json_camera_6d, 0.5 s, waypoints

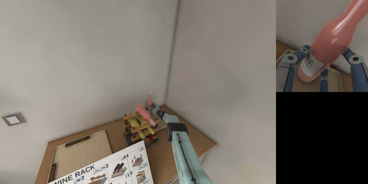R 141 174 1122, -44 -18 88, 89 -20 41, 71, tips 0 -39 154, 35 28 154, -36 29 153. Base. Camera 743, 0 -90 -44
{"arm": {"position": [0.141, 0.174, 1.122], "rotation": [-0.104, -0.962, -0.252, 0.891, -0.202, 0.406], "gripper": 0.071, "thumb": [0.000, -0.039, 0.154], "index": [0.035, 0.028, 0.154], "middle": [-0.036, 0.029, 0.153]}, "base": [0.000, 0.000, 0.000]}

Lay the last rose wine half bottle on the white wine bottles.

{"arm": {"position": [0.141, 0.148, 1.110], "rotation": [-0.105, -0.962, -0.252, 0.892, -0.203, 0.404], "gripper": 0.056, "thumb": [0.000, -0.011, 0.147], "index": [0.020, 0.008, 0.151], "middle": [-0.022, 0.009, 0.150]}, "base": [0.000, 0.000, 0.000]}
